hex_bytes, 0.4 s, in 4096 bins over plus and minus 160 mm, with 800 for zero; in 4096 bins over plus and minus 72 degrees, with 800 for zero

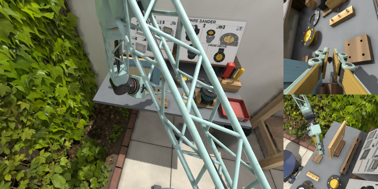R 117 673 626, 67 60 43, -24 73 -64, 11. Camera 1582, 0 75 66, 100 0 0

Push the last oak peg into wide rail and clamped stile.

6BC8537FD875791B0FFFF
